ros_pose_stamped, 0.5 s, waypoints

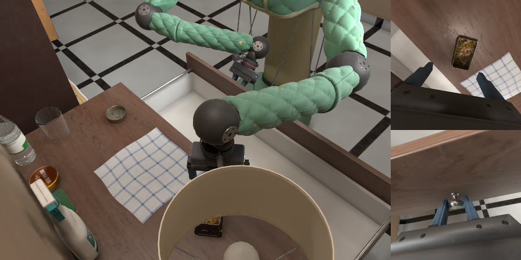R 512 187 75, 71 0 -70, 0 -100 -1, 34. L 957 578 336, 0 1 -100, 65 -76 0, 105. Camera 1242 895 1008, -39 -53 -75, -75 66 -7
right_pose: {position: {x: 0.5120, y: 0.1866, z: 0.0753}, orientation: {x: -0.922, y: 0.001, z: -0.387, w: 0.003}}
right_gripper: {position: 0.0341}
left_pose: {position: {x: 0.9569, y: 0.5784, z: 0.3357}, orientation: {x: -0.939, y: -0.345, z: -0.002, w: 0.003}}
left_gripper: {position: 0.1047}

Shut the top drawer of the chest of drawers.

right_pose: {position: {x: 0.5085, y: 0.1847, z: 0.0740}, orientation: {x: -0.924, y: -0.001, z: -0.383, w: 0.001}}
right_gripper: {position: 0.0241}
left_pose: {position: {x: 0.9003, y: 0.5783, z: 0.3585}, orientation: {x: -0.939, y: -0.345, z: 0.001, w: 0.002}}
